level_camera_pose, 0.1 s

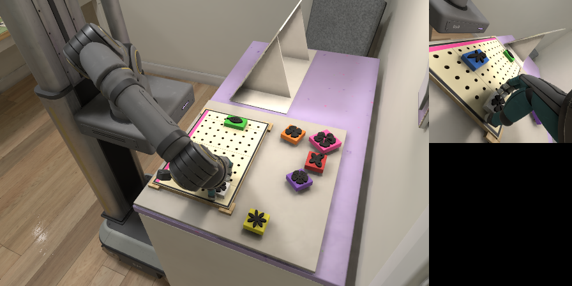R -29 568 431, 0 100 0, 40 0 92, 47, tips 13 9 105, 18 68 105, 3 68 106. Camera 608, -5 70 71, 100 7 0
R493642358500600500540500592047t500500500i500500500m500500500

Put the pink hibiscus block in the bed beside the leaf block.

R493639358
